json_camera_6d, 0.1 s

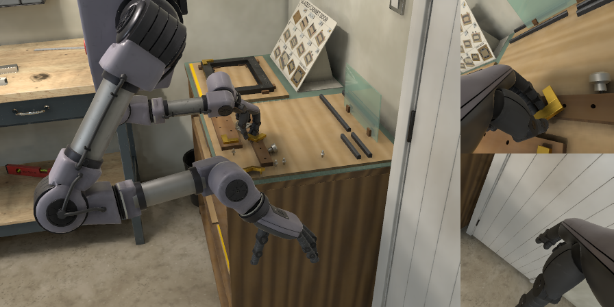R 109 216 1106, 5 91 42, 97 -13 18, 96, tips 15 -12 123, 26 105 124, 5 106 125, -16 106 122, -40 102 103. L 62 -64 1693, 4 86 51, -71 38 -60, 14, tips 15 -33 124, 22 -61 125, 5 -61 125, -11 -40 65, -27 -38 59. Base. Camera 843, -4 -86 -51
{"right": {"position": [0.109, 0.216, 1.106], "rotation": [-0.218, -0.401, 0.890, 0.975, -0.132, 0.179], "gripper": 0.096, "thumb": [0.015, -0.012, 0.123], "index": [0.026, 0.105, 0.124], "middle": [0.005, 0.106, 0.125], "ring": [-0.016, 0.106, 0.122], "little": [-0.040, 0.102, 0.103]}, "left": {"position": [0.062, -0.064, 1.693], "rotation": [0.707, 0.332, -0.624, -0.706, 0.383, -0.596], "gripper": 0.014, "thumb": [0.015, -0.033, 0.124], "index": [0.022, -0.061, 0.125], "middle": [0.005, -0.061, 0.125], "ring": [-0.011, -0.040, 0.065], "little": [-0.027, -0.038, 0.059]}, "base": [0.000, 0.000, 0.000]}

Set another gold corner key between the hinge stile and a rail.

{"right": {"position": [0.109, 0.216, 1.106], "rotation": [-0.218, -0.401, 0.890, 0.975, -0.133, 0.179], "gripper": 0.096, "thumb": [0.015, -0.012, 0.123], "index": [0.026, 0.105, 0.124], "middle": [0.005, 0.106, 0.125], "ring": [-0.016, 0.106, 0.122], "little": [-0.040, 0.102, 0.103]}, "left": {"position": [0.062, -0.063, 1.693], "rotation": [0.707, 0.333, -0.624, -0.706, 0.382, -0.597], "gripper": 0.000, "thumb": [0.017, -0.056, 0.115], "index": [0.021, -0.050, 0.121], "middle": [0.005, -0.051, 0.120], "ring": [-0.011, -0.040, 0.062], "little": [-0.027, -0.038, 0.056]}, "base": [0.000, 0.000, 0.000]}
